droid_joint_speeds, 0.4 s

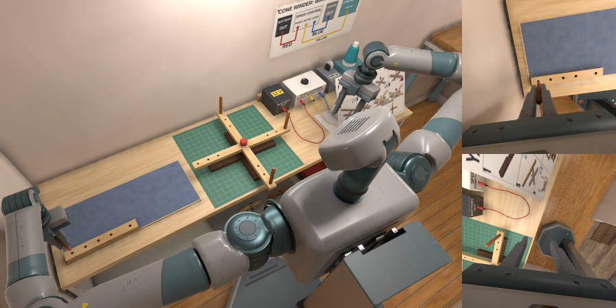R joints 134 73 -122 131 -67 85 -51, 407 -349 250, -3 14 -99, -97 -25 0, 60. L joints 82 94 -86 92 91 -85 3, 405 716 112, 0 0 -100, 9 -100 0, 13. Torso joints 732. Base. Camera -155 410 1101, 54 -27 -80, -42 -90 3

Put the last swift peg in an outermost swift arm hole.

[0.00, 0.00, 0.00, 0.00, 0.00, 0.00, 0.00, 0.53, 0.06, -0.07, 0.20, 0.46, 0.03, -0.24, 0.54, 1.00, 0.000, 0.000, 0.000, 0.000]
